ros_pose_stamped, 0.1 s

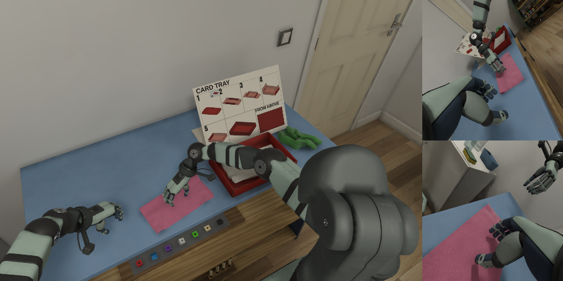R 573 28 29, 0 3 -100, -19 98 3, 50, tips 12 8 105, 18 71 105, 3 71 105, -11 71 102. L 514 258 135, 5 -8 -100, -49 87 -9, 37, tips 13 -14 104, 18 -64 105, 3 -64 105, -11 -64 102. Base. Camera 8 190 911, 63 -33 -71, -46 -89 0
right_pose: {position: {x: 0.5731, y: 0.0276, z: 0.0293}, orientation: {x: -0.097, y: 0.995, z: 0.016, w: 0.001}}
right_gripper: {position: 0.0500}
right_thumb: {thumb_x: 0.0123, thumb_y: 0.0080, thumb_z: 0.1046}
right_index: {index_x: 0.0179, index_y: 0.0706, index_z: 0.1054}
right_middle: {middle_x: 0.0033, middle_y: 0.0707, middle_z: 0.1054}
right_ring: {ring_x: -0.0108, ring_y: 0.0709, ring_z: 0.1020}
left_pose: {position: {x: 0.5142, y: 0.2580, z: 0.1350}, orientation: {x: -0.254, y: 0.966, z: -0.044, w: 0.012}}
left_gripper: {position: 0.0371}
left_thumb: {thumb_x: 0.0126, thumb_y: -0.0143, thumb_z: 0.1045}
left_index: {index_x: 0.0177, index_y: -0.0641, index_z: 0.1052}
left_middle: {middle_x: 0.0032, middle_y: -0.0639, middle_z: 0.1054}
left_ring: {ring_x: -0.0107, ring_y: -0.0644, ring_z: 0.1019}
base: {forward: 0.0000, left: 0.0000, turn_left: 0.000}

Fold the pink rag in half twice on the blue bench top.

right_pose: {position: {x: 0.5744, y: 0.0280, z: 0.0243}, orientation: {x: -0.097, y: 0.995, z: 0.016, w: 0.001}}
right_gripper: {position: 0.0505}
right_thumb: {thumb_x: 0.0124, thumb_y: 0.0084, thumb_z: 0.1045}
right_index: {index_x: 0.0178, index_y: 0.0708, index_z: 0.1054}
right_middle: {middle_x: 0.0034, middle_y: 0.0709, middle_z: 0.1054}
right_ring: {ring_x: -0.0108, ring_y: 0.0711, ring_z: 0.1020}
left_pose: {position: {x: 0.5144, y: 0.2582, z: 0.1348}, orientation: {x: -0.254, y: 0.966, z: -0.044, w: 0.012}}
left_gripper: {position: 0.0370}
left_thumb: {thumb_x: 0.0127, thumb_y: -0.0143, thumb_z: 0.1045}
left_index: {index_x: 0.0176, index_y: -0.0637, index_z: 0.1053}
left_middle: {middle_x: 0.0032, middle_y: -0.0640, middle_z: 0.1054}
left_ring: {ring_x: -0.0106, ring_y: -0.0638, ring_z: 0.1019}
base: {forward: -0.0002, left: 0.0000, turn_left: 0.000}
